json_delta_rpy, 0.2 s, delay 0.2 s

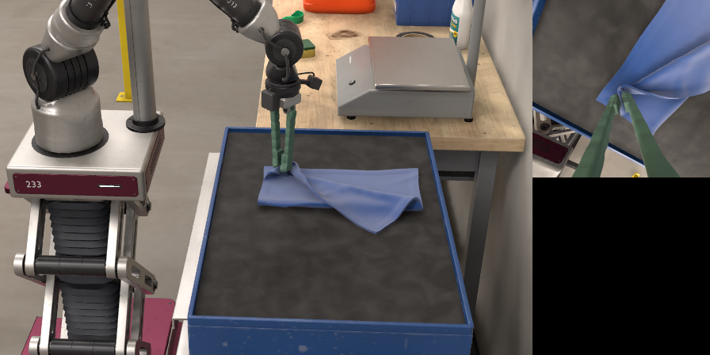R 172 475 999, 0 0 -100, 69 73 0, 3. Camera 1754 523 1889, -86 -4 -51, -5 100 0

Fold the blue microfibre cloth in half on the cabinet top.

{"arm": {"grip": 0.36}}
